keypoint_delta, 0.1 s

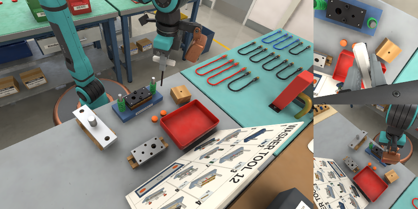R 46 362 474, 0 100 0, 33 0 94, 15. Camera 575, 5 77 63, 100 -6 0

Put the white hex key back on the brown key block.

R509500499502500518498499486
